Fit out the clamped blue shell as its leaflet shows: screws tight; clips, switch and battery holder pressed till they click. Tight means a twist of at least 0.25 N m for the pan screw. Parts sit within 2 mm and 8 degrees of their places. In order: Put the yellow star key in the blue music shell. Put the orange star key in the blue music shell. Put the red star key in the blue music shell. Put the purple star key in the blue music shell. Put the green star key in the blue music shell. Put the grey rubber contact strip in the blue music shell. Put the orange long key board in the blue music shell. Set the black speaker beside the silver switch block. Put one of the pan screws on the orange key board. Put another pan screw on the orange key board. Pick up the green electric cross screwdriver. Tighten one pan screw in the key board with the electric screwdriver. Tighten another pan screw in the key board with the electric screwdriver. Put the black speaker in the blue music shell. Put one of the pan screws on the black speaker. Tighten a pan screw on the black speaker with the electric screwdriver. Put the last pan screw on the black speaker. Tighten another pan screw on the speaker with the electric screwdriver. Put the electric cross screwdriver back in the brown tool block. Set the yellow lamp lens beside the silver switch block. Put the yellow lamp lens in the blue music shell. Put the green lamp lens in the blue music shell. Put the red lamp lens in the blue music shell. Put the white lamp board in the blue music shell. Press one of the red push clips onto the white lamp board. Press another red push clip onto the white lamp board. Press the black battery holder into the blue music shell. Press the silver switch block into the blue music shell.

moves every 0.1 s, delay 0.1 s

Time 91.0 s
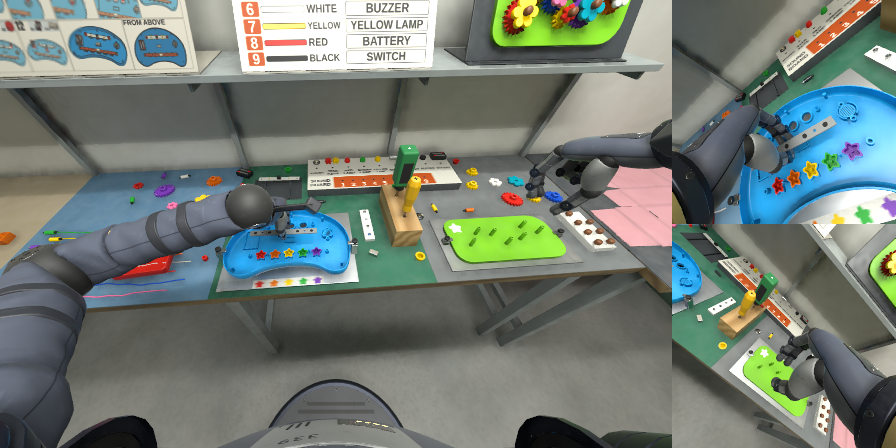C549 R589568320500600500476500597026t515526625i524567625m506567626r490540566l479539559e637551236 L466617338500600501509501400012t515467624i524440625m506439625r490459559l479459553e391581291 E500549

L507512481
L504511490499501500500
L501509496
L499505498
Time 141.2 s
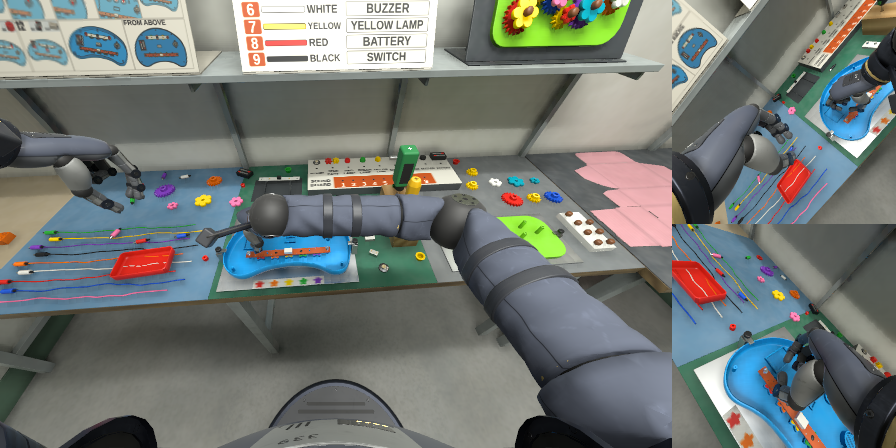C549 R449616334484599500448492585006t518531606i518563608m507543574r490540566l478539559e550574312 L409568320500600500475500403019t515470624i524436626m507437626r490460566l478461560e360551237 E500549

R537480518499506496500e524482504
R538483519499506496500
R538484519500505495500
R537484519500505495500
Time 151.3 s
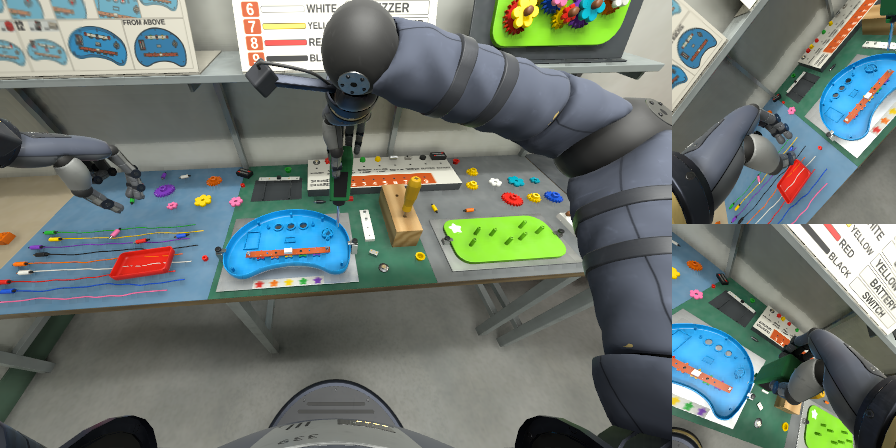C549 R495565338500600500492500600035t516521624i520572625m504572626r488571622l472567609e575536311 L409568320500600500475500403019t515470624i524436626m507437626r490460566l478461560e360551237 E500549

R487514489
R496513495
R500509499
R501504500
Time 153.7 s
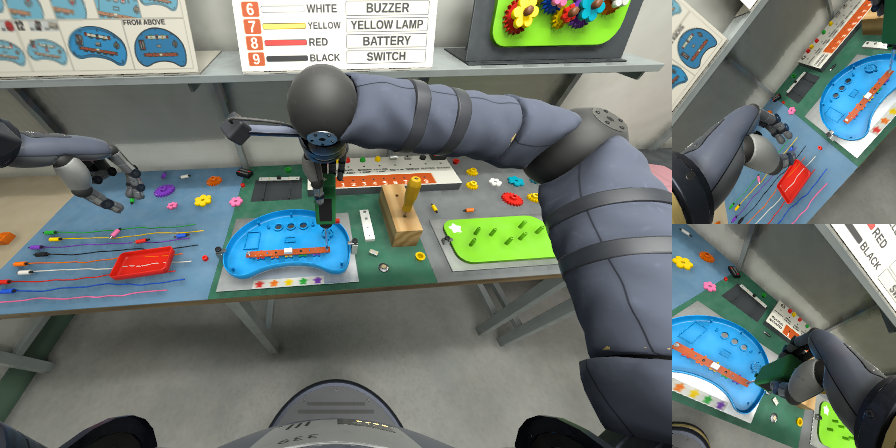C549 R491575334502600499492501600035t515521624i520572625m504572626r488571622l472567609e572540312 L409568320500600500475500403019t515470624i524436626m507437626r490460566l478461560e360551237 E500549

R500506500
R500508499
hold
R501509500
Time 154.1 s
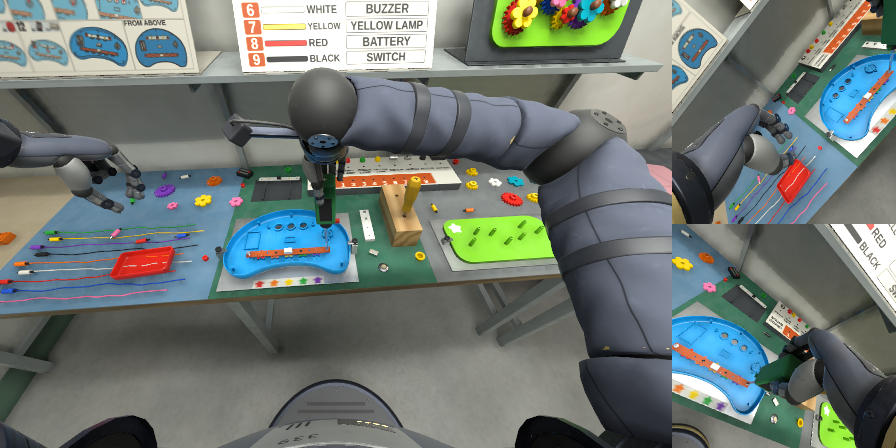C549 R490576335502600500492500600035t514521624i520571625m504572625r488571622l472567609e572541313 L409568320500600500475500403019t515470624i524436626m507437626r490460566l478461560e360551237 E500549

hold
hold
R501509500
hold
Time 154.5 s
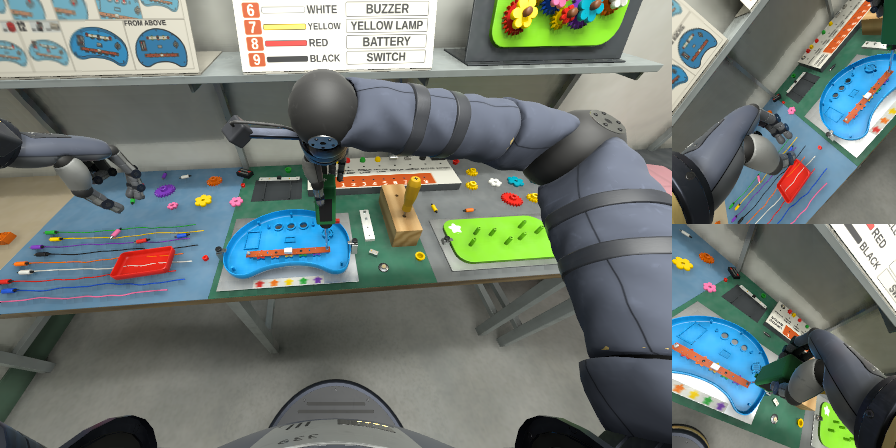C549 R490576335502600500492500600035t514521624i520571625m504571625r488571622l472567609e572541313 L409568320500600500475500403019t515470624i524436626m507437626r490460566l478461560e360551237 E500549

R501509500
hold
R501509500499501499500
Rt503542483i500477493
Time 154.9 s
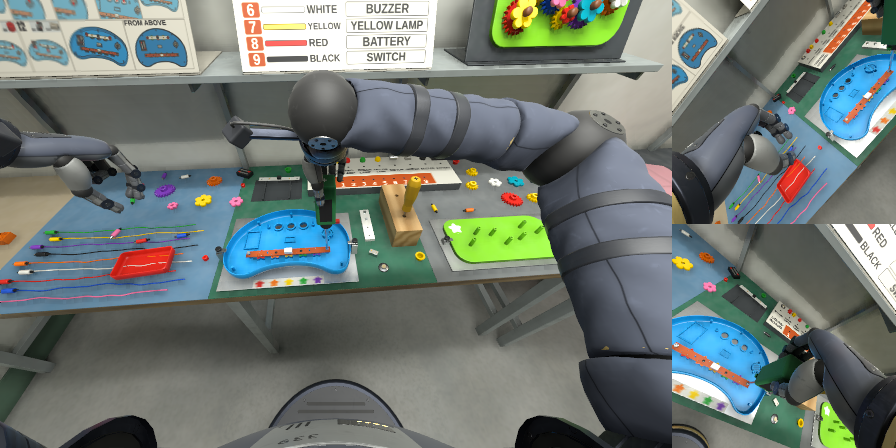C549 R490576335502600500492500600035t514521624i520571625m504571625r488571622l472567609e572541313 L409568320500600500475500403019t515470624i524436626m507437626r490460566l478461560e360551237 E500549

R501509500
hold
R501509500
hold
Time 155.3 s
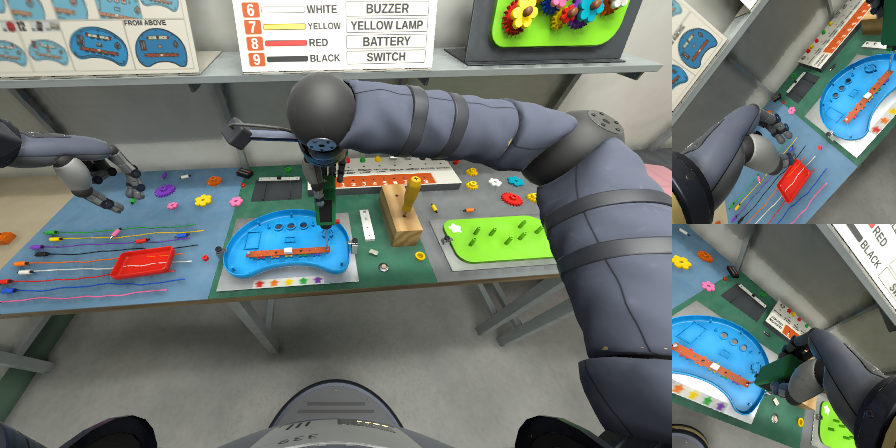C549 R490576335502600500493500600035t514521624i521571625m504571625r488571622l472567609e571541313 L409568320500600500475500403019t515470624i524436626m507437626r490460566l478461560e360551237 E500549

R501509500
R501510500
hold
hold
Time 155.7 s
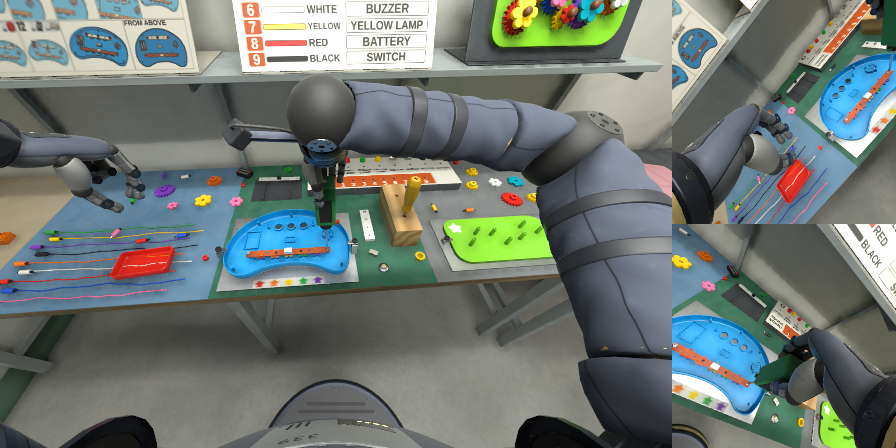C549 R490577335502600500493500600035t515521624i521571625m504571625r488571622l472567609e571542313 L409568320500600500475500403019t515470624i524436626m507437626r490460566l478461560e360551237 E500549

hold
hold
R501509500
R501510500
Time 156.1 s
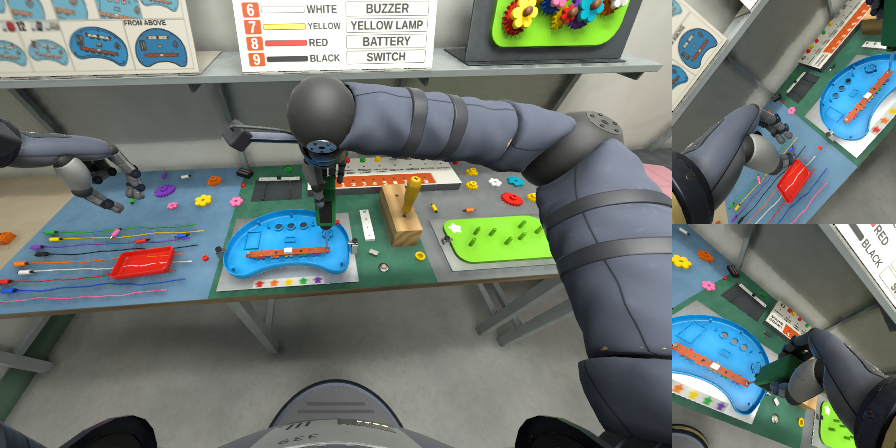C549 R490577334502600500493500600035t515521624i521571625m504571625r488571622l472567609e571542313 L409568320500600500475500403019t515470624i524436626m507437626r490460566l478461560e360551237 E500549

hold
R501509501499501500500t505543483
R502509501t511544483i499481495r500491497
Rt518545483i499485496m499487496r499490497
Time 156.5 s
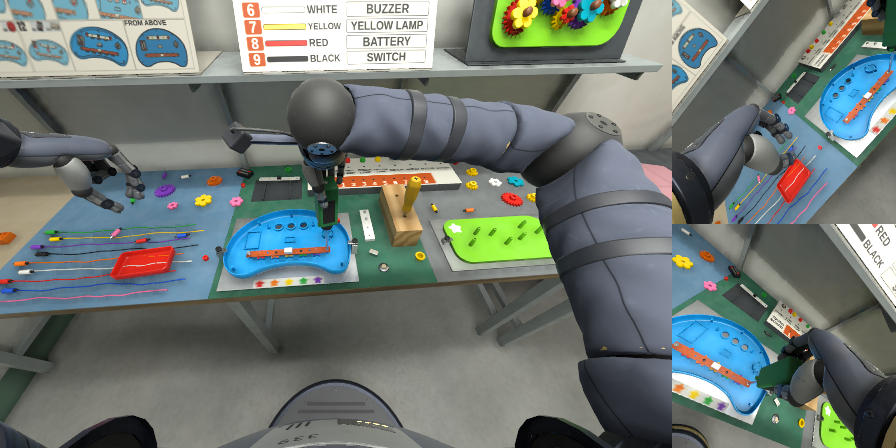C549 R490577334502600500492500600034t502519623i522565624m505571625r489576622l472567609e572542313 L409568320500600500475500403019t515470624i524436626m507437626r490460566l478461560e360551237 E500549

R501499501500500500500t523546482i499487496r499490497
hold
Rt524546482r499491498
hold
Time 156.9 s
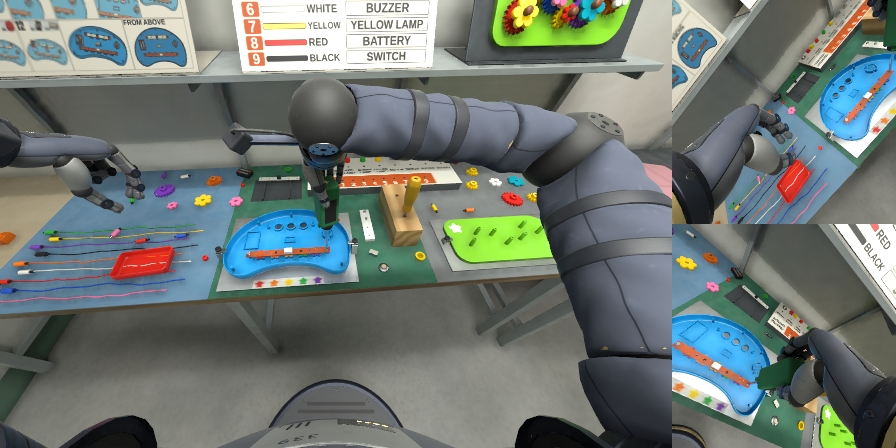C549 R490577334502600501489499599035t503519623i522566625m505572625r489577621l472567609e572542312 L409568320500600500475500403019t515470624i524436626m507437626r490460566l478461560e360551237 E500549

Rt525547481i498486495
R500500501500499500500
R501500500500491500500
R501501498500485500500t524547480i498485495r499491498
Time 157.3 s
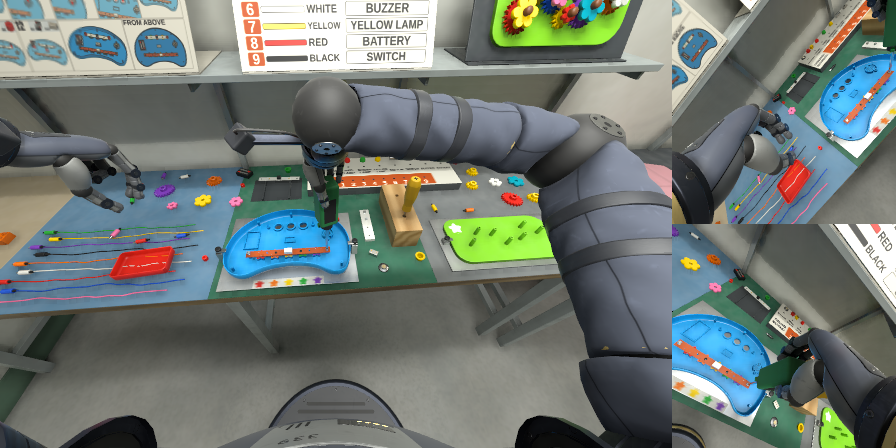C549 R490577334502600501482500598035t508519624i522568625m505572626r488576621l472567609e574543312 L409568320500600500475500403019t515470624i524436626m507437626r490460566l478461560e360551237 E500549

R500501498500483500500t522547480i498483494m499486495
R499501498500483500500t520546480i498480494
R499501498500483500500
R499501498500487500500t514544481i498477493r501494499
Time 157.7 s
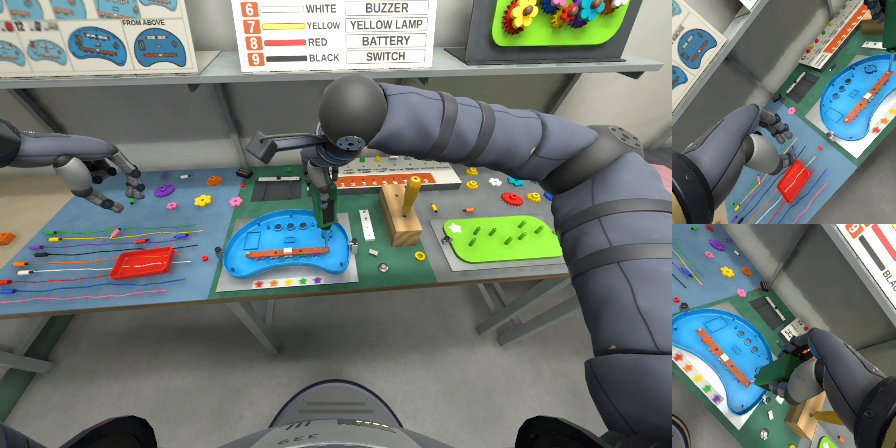C549 R490577333501600501455500589035t519521624i521572626m504572625r487571620l472567609e580546311 L409568320500600500475500403019t515470624i524436626m507437626r490460566l478461560e360551237 E500549

R500501499500494500500
Rt508542482i499474492r501495499
hold
hold
R501500499500494500500t505542482 L500500500
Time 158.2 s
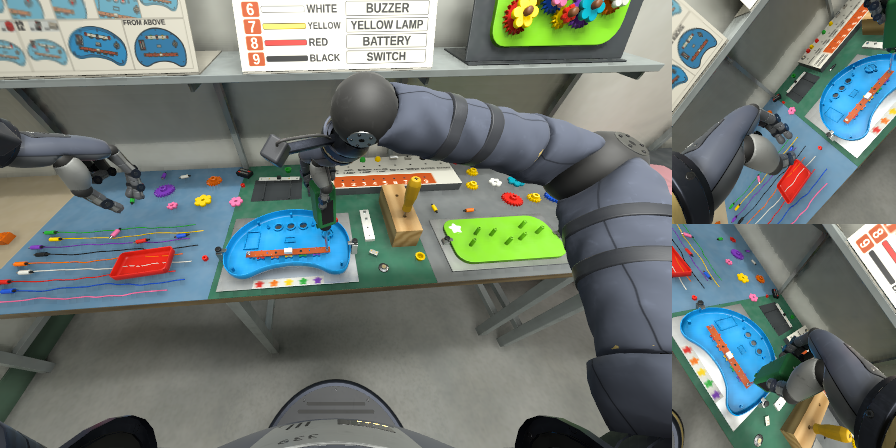C549 R490577333501600501449500586035t522522624i520572626m504571625r487569620l472567609e582547310 L409568320500600500475500403019t515470624i524436626m507437626r490460566l478461560e360551237 E500549

R501499498500487500500
R501498499500490500500 L500500500
R501495499t500541483i500473491r500497500 L500500500
R500491500
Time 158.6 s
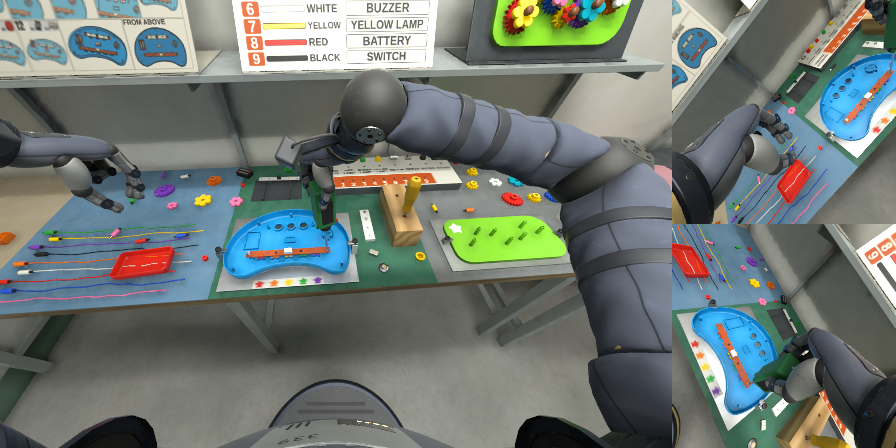C549 R490577332501600501439500579034t525522624i520573626m503570625r487567620l472567609e584548309 L409568320500600500475500403019t515470624i524436626m507437626r490460566l478461560e360551236 E500549

R499487500t497541483
R498485499e496487500
R494485498t496541483r501497499
R483484498500499500500
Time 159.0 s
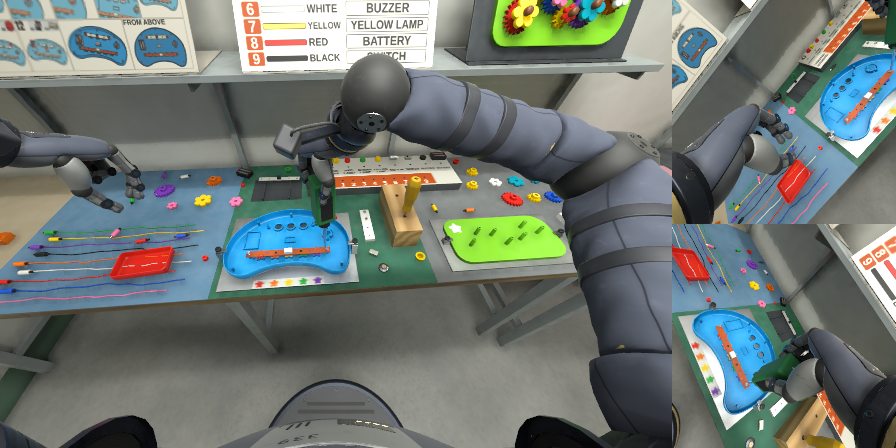C549 R490573333501600501439500579034t524522624i520573626m503570625r487567620l472567609e583545309 L408568320500600500475500403019t515470624i524436626m507437626r490460566l478461560e360551237 E500549

R471485497t495541483
R461487497500498500500
R454490497500498500500
R452493496500498500500t495541482
